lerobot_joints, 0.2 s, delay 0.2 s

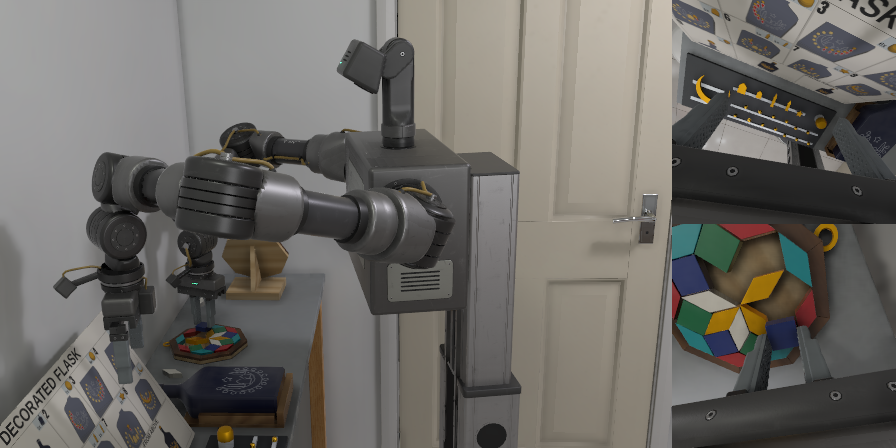R joints 92 46 -119 106 -63 -6 89, 473 -344 45, 1 0 -100, 86 -51 1, 28. L joints 115 37 -108 100 -84 19 151, 532 292 270, 0 0 -100, 0 -100 0, 110. Torso joints 807. Base. Camera 309 1408 814, -9 -95 -29, -99 10 -3
{"right_j1.pos": 92.4, "right_j2.pos": 45.9, "right_j3.pos": -119.1, "right_j4.pos": 106.3, "right_j5.pos": -63.1, "right_j6.pos": -6.2, "right_j7.pos": 89.4, "right_grip.pos": 26, "left_j1.pos": 114.6, "left_j2.pos": 36.9, "left_j3.pos": -108.3, "left_j4.pos": 100.1, "left_j5.pos": -83.6, "left_j6.pos": 18.7, "left_j7.pos": 151.1, "left_grip.pos": 100, "t1.pos": 806.6, "forward.pos": 0.0, "left.pos": 0.0, "turn_left.pos": 0.0}

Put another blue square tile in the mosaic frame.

{"right_j1.pos": 92.0, "right_j2.pos": 45.8, "right_j3.pos": -119.1, "right_j4.pos": 105.9, "right_j5.pos": -62.8, "right_j6.pos": -6.4, "right_j7.pos": 89.2, "right_grip.pos": 21, "left_j1.pos": 114.6, "left_j2.pos": 36.9, "left_j3.pos": -108.3, "left_j4.pos": 100.1, "left_j5.pos": -83.6, "left_j6.pos": 18.7, "left_j7.pos": 151.1, "left_grip.pos": 100, "t1.pos": 806.6, "forward.pos": 0.0, "left.pos": 0.0, "turn_left.pos": 0.0}
